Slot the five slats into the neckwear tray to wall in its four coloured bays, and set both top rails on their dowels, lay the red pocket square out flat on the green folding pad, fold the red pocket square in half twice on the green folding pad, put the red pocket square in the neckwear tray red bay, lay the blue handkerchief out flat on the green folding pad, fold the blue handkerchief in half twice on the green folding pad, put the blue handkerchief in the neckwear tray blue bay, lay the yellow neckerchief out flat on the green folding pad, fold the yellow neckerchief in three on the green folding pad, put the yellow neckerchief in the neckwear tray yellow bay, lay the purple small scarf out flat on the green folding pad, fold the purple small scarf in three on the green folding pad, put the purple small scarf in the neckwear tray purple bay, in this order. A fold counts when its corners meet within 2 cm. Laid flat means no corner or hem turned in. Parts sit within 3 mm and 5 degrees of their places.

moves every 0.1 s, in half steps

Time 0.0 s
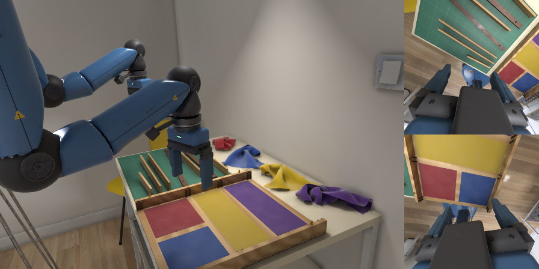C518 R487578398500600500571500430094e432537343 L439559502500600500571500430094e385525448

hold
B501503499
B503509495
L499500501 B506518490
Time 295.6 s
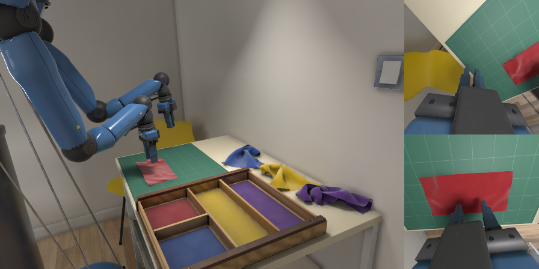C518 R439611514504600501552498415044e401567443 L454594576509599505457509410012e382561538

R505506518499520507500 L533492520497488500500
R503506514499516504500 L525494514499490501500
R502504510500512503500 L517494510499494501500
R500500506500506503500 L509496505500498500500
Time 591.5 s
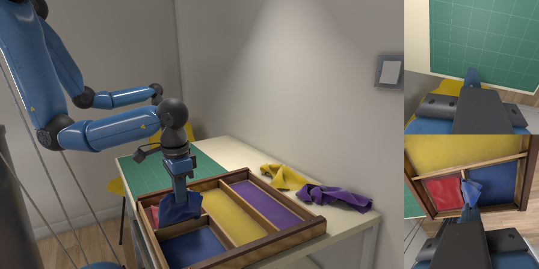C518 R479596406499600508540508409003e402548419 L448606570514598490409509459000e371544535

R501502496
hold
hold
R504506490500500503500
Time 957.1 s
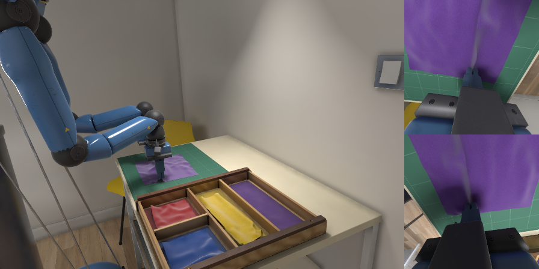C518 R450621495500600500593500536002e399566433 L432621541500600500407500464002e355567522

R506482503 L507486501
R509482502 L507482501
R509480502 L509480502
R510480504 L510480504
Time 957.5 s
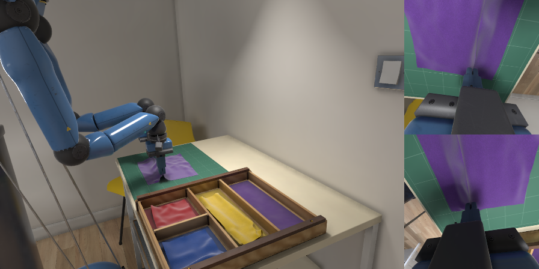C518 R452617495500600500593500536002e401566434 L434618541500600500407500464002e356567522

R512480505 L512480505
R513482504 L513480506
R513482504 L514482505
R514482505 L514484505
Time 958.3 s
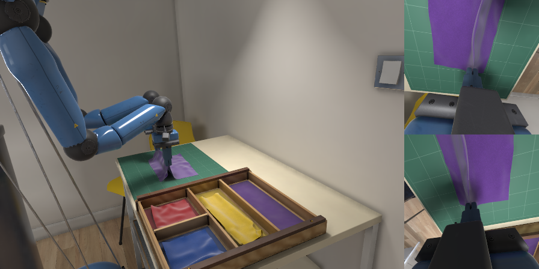C518 R458610498500600500593500536002e405564439 L441610544500600500407500464002e364565524

R519488506 L520488508
R520490508 L520490508
R520492508 L520492508
R522494506 L520494508
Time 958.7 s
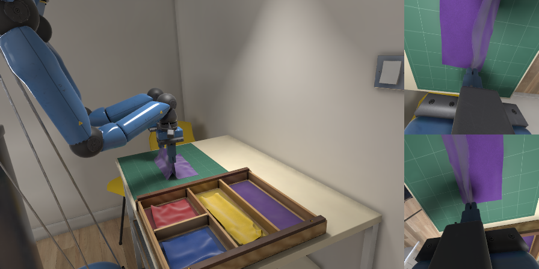C518 R463608499499600500593500536002e409563441 L445608545500600500407500464002e369564525

R522498506 L522496506
R522500506 L523498507
R522502506 L523502507
R520504508500500500500 L522504509
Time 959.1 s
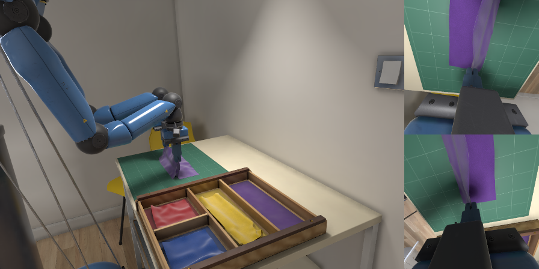C518 R467608500500600500593500536002e412562444 L450608547500600500407499464002e374562527

R519506506500500503500 L520506508499500501500
R519506506499500504500 L522508506499500504500
R519510506497500506500 L520512508497500506500
R520512508497500506500 L519512506497500506500
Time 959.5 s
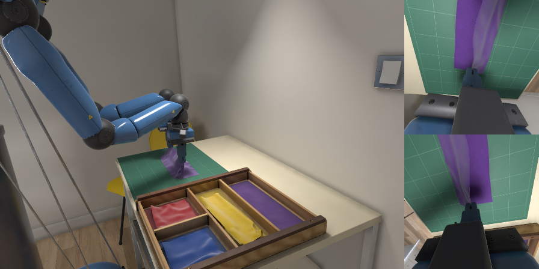C518 R472610502495600499593505536002e417559447 L455611549496600498407496464002e380560529

R519514506497500506500 L519512506497502506500
R517514505497502506500 L517514505496502507500
R514514505496502507500 L516514506496500507500
R514514505498500509500 L514516505499500507500
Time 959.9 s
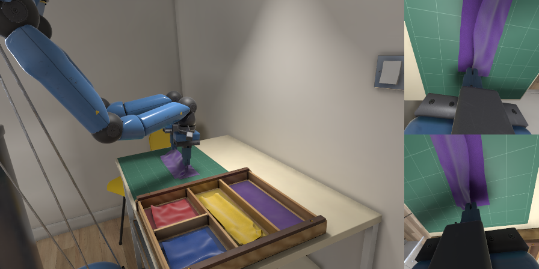C518 R475613503491600497593510535002e422556451 L458614550491600496407490465002e387557531

R514516505499500507500 L514516505499500507500
R513518504497500506500 L513516504497500506500
R510518504497500506500 L513518504497500506500
R510516504499500504500 L510520504497500506500
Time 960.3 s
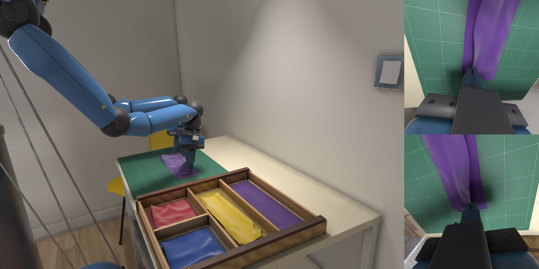C518 R479618504485599495592516535002e427552454 L462618551485599494408484465002e393553533

R509516502 L509516502
R506514503499500501500 L506512503
R503510500 L504508501500500500500
R504506501 L501506501
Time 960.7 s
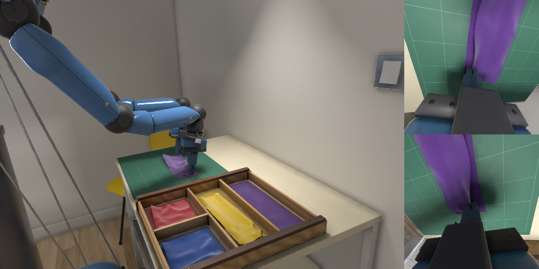C518 R480621504484598494592517535002e430550456 L463621551484599494408483465002e396550534

hold
hold
hold
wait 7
R503500500
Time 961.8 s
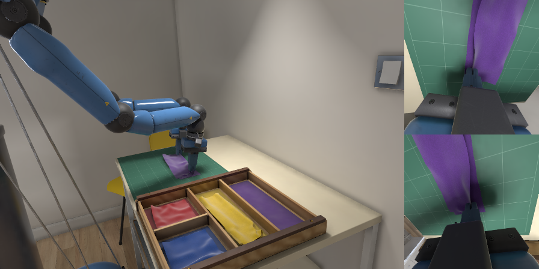C518 R480621505484599494592517535002e430550456 L463621551484599494408483465002e396550534

R507500501 L503500500
R509498502
R509498502 L501498501
R507500501 L501498501
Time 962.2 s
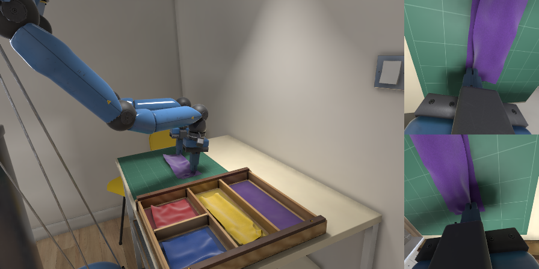C518 R482621505484598494592517535002e432549457 L463621551484599494408483465002e397550534

R507498501
R506498500
L500500500
hold
hold
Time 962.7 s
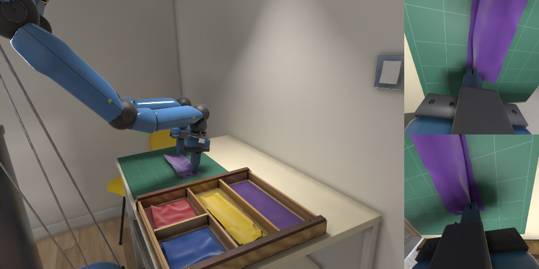C518 R483621505484599494592517535002e433548458 L464621552484599494408483465002e397550534

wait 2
R500500500501500499500
R500502500503500494500
R500502500504500490500
R500502500505500486500
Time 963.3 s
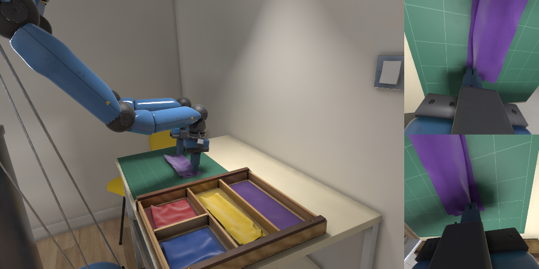C518 R483621505488599496593513535002e430550456 L464621552484599494408483465002e397550534

R500502500505500486500
R500502500506502487500
R500504500506502487500
R500504500505500486500
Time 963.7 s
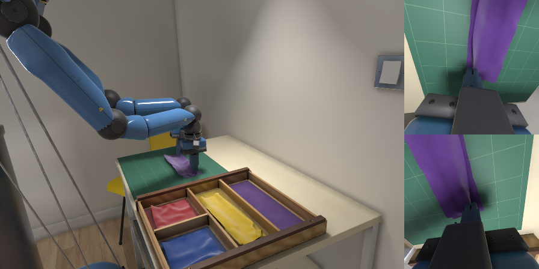C518 R483622505497600500594503534002e425554452 L464621552484599494408483465002e397550534

R500502500504500490500
R500500500504500493500
hold
hold
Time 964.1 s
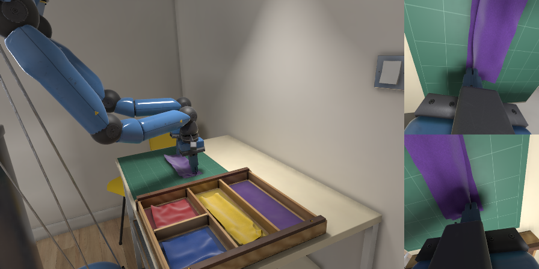C518 R483622505504600503594495534002e422557450 L464621551484599494408483465002e397550534

hold
R500500500
hold
R500500500
R500502500
hold
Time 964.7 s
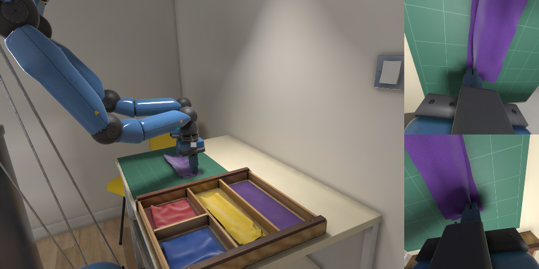C518 R483623505504600503594495535002e422556450 L464621551484599494408483465002e397550534

R500502500
R500504500
hold
R500502500
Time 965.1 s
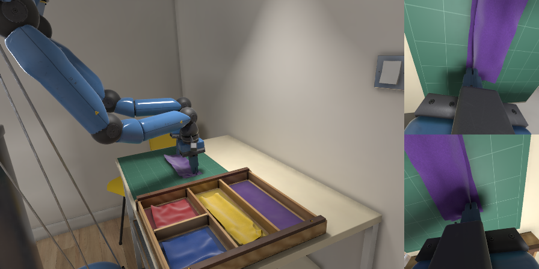C518 R483623505505600503594495535002e422556450 L464621552484599494408483465002e397550534

R501504501
R504504501
R504502501
R506502503
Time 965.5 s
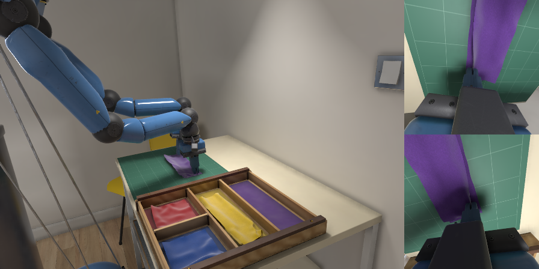C518 R484624505504600502594495534002e423556451 L464621552484599494408483465002e397550534

R506504503
R506502500
R507502501
hold
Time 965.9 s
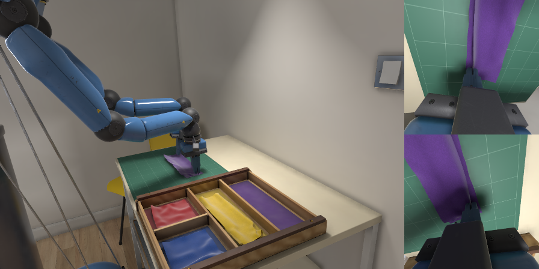C518 R485624506504600502594495535002e424555452 L464621551484599494408483465002e397550534

R506502503
R507502501
R507502501
R504504501
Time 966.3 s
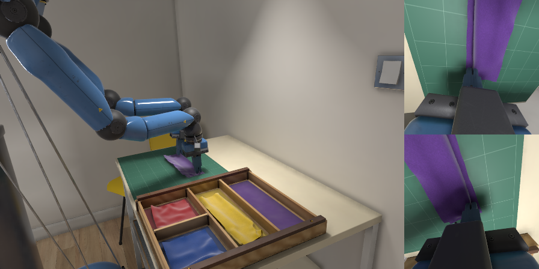C518 R487624506504600502594495535002e425554452 L464621551484599494408483465002e397550534

hold
R500502500
hold
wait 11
R500498500
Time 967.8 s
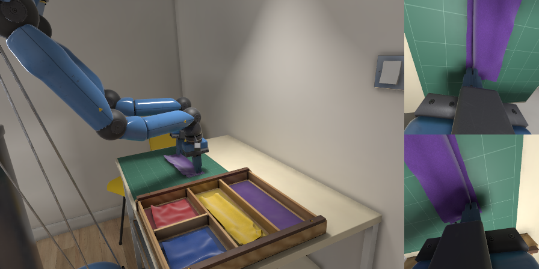C518 R487624506504600502594495535002e425554452 L464621551484599494408483465002e397550534

R501494499
R501492499
R500490500500500500514 L500500500500500500515
R501494501500500500511 L501498501500500500511
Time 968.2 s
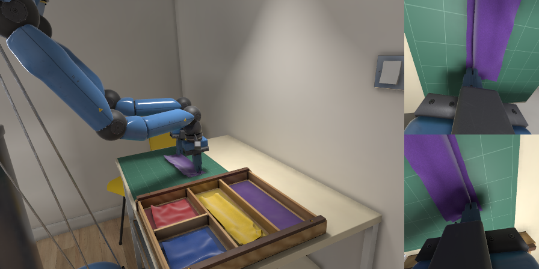C518 R487622506504600503594495535003e425554452 L464621552484599494408483465002e397550534

R504498501 L503498503
R506498503 L504500501
R506498503
L501500501
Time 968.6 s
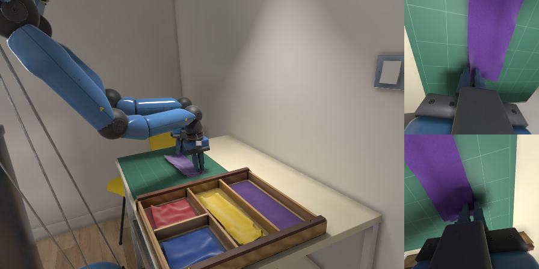C518 R488622507504600503594495535013e426554453 L465621552484599494408483465013e398549534

L501498501
R504498501 L504498501
R509498505 L509498502
R513498506 L512498505
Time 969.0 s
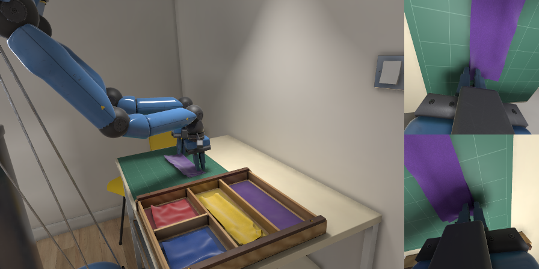C518 R489622508505600503594495535013e427553454 L466621552484599494408483465013e400548535

R514498505 L513498506
R514496505 L515496508
R513492506 L513492506
R510488507 L512488505
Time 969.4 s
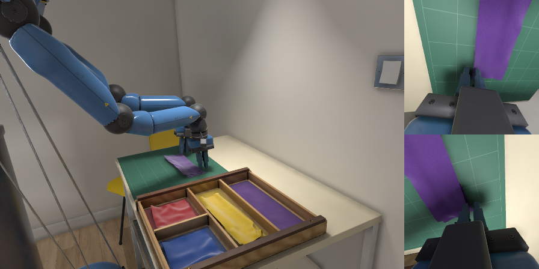C518 R493621509504600503594495535013e430550456 L469620554484599494408483465013e403545536

R509484505 L512482505
R507478504 L507478504
R506474503 L504474501
R501468501 L503466500
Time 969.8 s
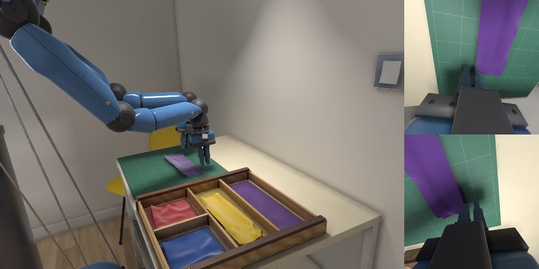C518 R494616510504600503594495535013e431549456 L471615555484599494408483465013e404544536

R500462500 L501462499
R499462499 L500462500
R499464499 L497464500
R500472500 L497472500
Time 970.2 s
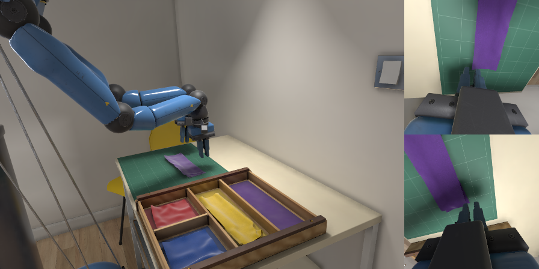C518 R494608509505600503594495535013e431550456 L471607555484599494408483465013e403545536

R500480500 L500480500
R500488500
L500496500
R500500500
hold
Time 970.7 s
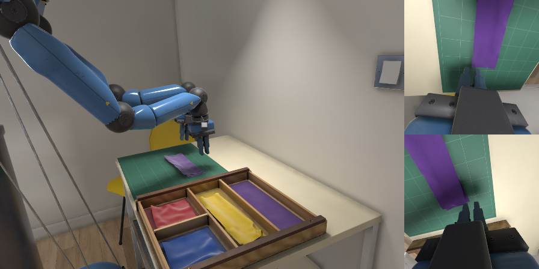C518 R494606509504600503594495535013e431550456 L471605555484599494408483465013e403545536

hold
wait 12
R499500499500506500500 L499500499500494500500
R497502497500512500493 L494502497501488501493
R494502497500518500500 L490504496503482500500
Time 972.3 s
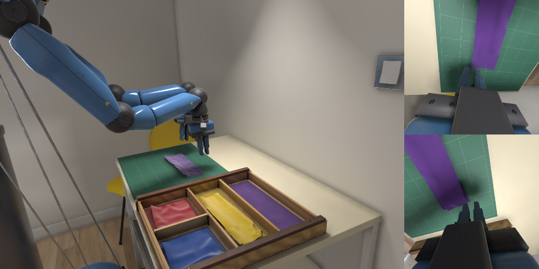C518 R494606509504600502595495530013e430550456 L470605554484598493410483461013e403545536

R493504496500522500500 L490504496504476498500
R493504496499524501500 L487506496503472500500
R493504496499526501500 L487506496501470499500
R493504496500528500500 L487506496503468497500
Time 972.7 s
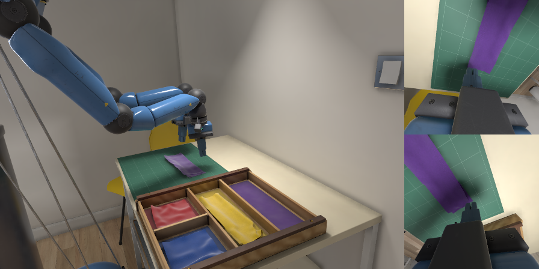C518 R492607508504600501599496512002e430551456 L468606554487599493419485443002e399548535

R493506496501528501500 L487506496504468498500
R493504496501528501500 L487504496503470500500
R491506495500528500500 L486504495503470500500
R491506495500528500500 L486506495504468498500
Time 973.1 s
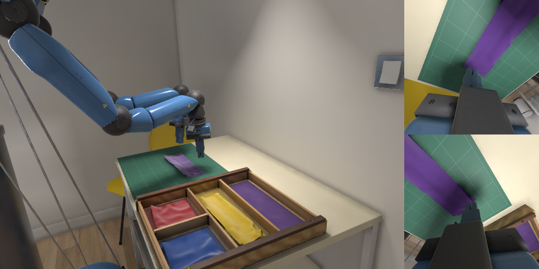C518 R491608508504600501599496491002e428552455 L465608553489599492435487425002e395551534

R491504495500528503500 L486506495504468498500
R491504495500528503500 L487504496503470500500
R493504496500528500500 L487506496503470500500
R493504496500528500500 L487506496504470498500
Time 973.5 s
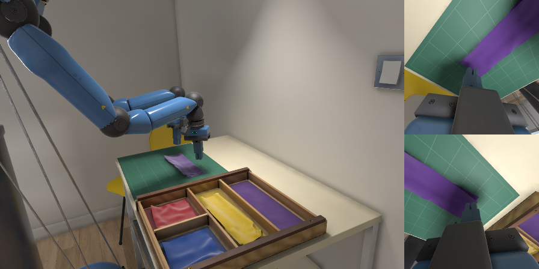C518 R489610507503600500595497469002e427553454 L462609552492599493455490411002e390554533

R493504496501526501500 L487506496504470498500
R491506495500526503500 L487504496503468497500
R493506493499528501500 L487506496501468499500
R493506496500528500500 L487506496503470500500
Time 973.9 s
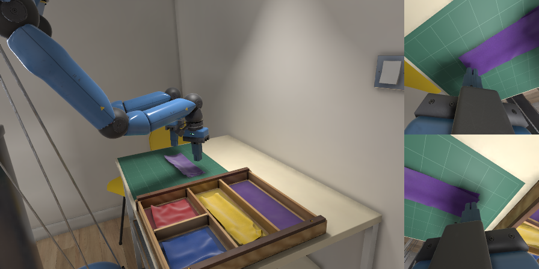C518 R487611506502600500588498452002e426553453 L459610551495600494475493404002e386557532

R493504496500528500500 L486506498504470498500
R493504496501528501500 L486506498504468498500
R491504495501528501500 L487506496503468500500
R491506495500528500500 L487506496503470500500
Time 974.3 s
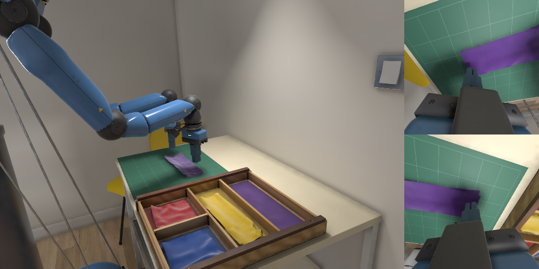C518 R486612505501600500574499432002e425554452 L456612551497600496502496400002e382559530

R493506496499526501500 L487504496504470498500
R493504496500526503500 L486506495504470498500
R491504495501528501500 L487506496503470500500
R491506495500526500500 L487506496503470500500
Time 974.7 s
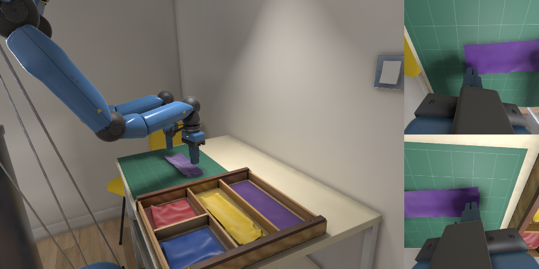C518 R484613504500600500558500418002e424555451 L453613550498600498525498403002e378561529

R493508496500524500500 L487506496504470498500
R494512497500518500500 L489508498503474497500
R496516499500512500500 L491514498501482499500
R497518500 L496520499500490500500
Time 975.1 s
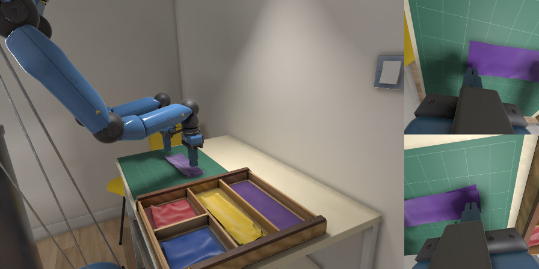C518 R483615503500600500546499411002e423556450 L451615549500600500542500409002e374562528

R500520500500502500500 L497522500500496500500
R500520500 L499520501
R500518500 L500518500
R499512501 L500514500
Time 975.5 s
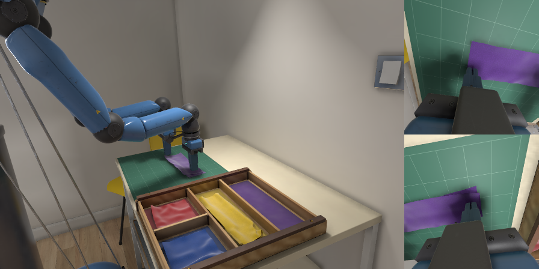C518 R483620503500600499545499411002e423556451 L451620549500600500544500410002e374562528

R499508499 L500510500
hold
hold
hold
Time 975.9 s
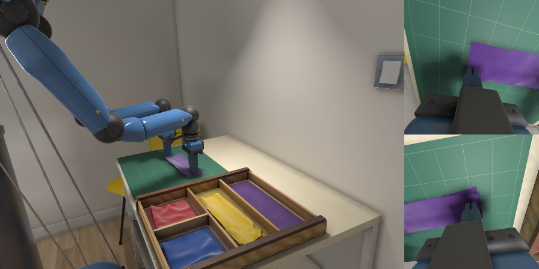C518 R483622503500600499545499411002e423556451 L451621549500600500544500410002e374562528

R500500500 L500500500
R499502501 L500502500
R499504501 L500504500
R500504500 L499504499
R500504500 L499504499
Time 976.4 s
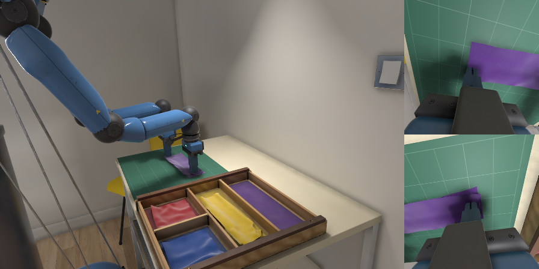C518 R482622503500600499545499411002e423556451 L451622549500600500544500410002e374562528

R500504500 L500504500
R500504500 L500504500
R500504500
L500502500
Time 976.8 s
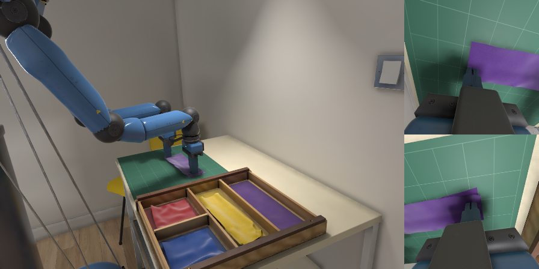C518 R482623503500600499545499411002e423556451 L451623549500600500544500410002e374562528

hold
hold
hold
R501500499 L500500500
R503502500 L500502500
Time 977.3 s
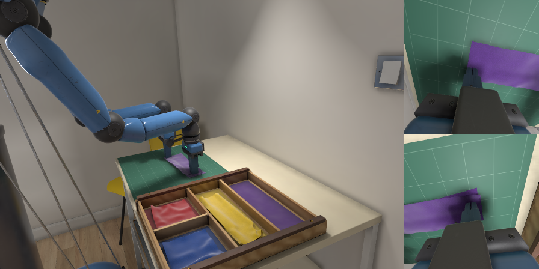C518 R483624503500600499545499411002e423556451 L451623549500600500544500410002e374562528

R504504501 L500504500
R507504501 L500504500
R507504501 L499504499
R507504501 L499504499
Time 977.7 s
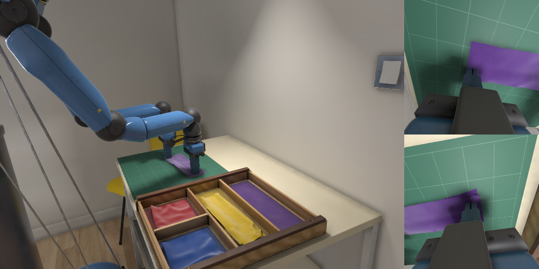C518 R484624504500600499545499411002e424555452 L451624549500600500544500410002e374562528

R507504501 L500504500
R507504501 L500506500
R507504501
R508504500 L500504500
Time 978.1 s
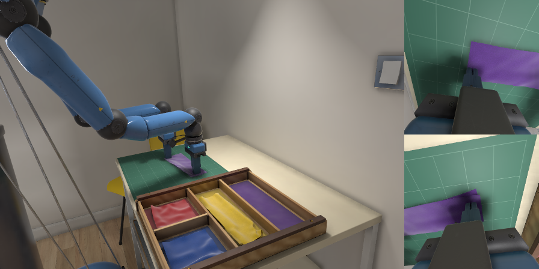C518 R485624504500600499545499411002e426554452 L451624549500600500544500410002e374562528

R508504500
R507504501
R506504500
hold
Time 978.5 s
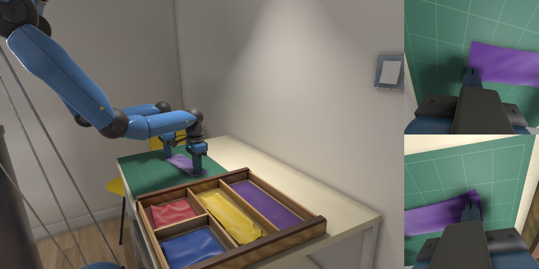C518 R486624504500600499545499411002e427553453 L451624549500600500544500410002e374562528

R503504500
hold
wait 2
R501498499 L500500500
R501492499 L500494500
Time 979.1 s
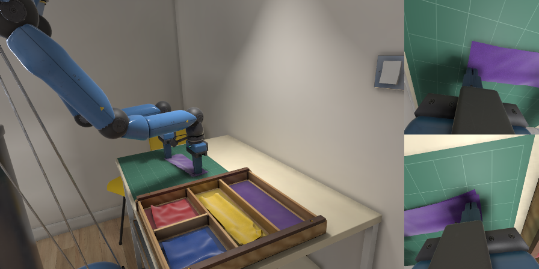C518 R487624504500600499545499411002e427553453 L451624549500600500544500410002e374562528

R500484500 L500484500
R500476500 L500476500
R503470494 L502470504
R505466488501498501538 L505466510500498500538
